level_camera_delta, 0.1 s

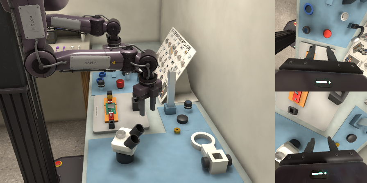R 34 550 826, 0 100 1, 76 0 65, 44. L -114 519 1165, 0 100 1, 96 0 30, 38. Base. Camera 655, 0 49 87, 100 1 0

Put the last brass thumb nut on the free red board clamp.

R530506498500518500500 L490508464499494500500 B500500500
